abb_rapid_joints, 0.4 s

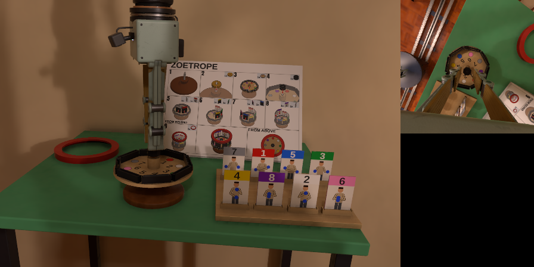R joints -42 48 95 0 36 -69, 643 560 142, 0 0 -100, 93 36 0, 39. Torso joints 163. Camera -74 413 377, 95 6 -30, 7 -100 3
MoveAbsJ [-42.5,48.1,95.4,-0.1,36.4,-68.8], vmax, fine, tool0;
g_MoveTo 39.5;
Set_torso [162.9];

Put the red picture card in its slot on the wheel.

MoveAbsJ [-40.1,45.3,97.1,0.1,37.7,-67.5], vmax, fine, tool0;
g_MoveTo 35.5;
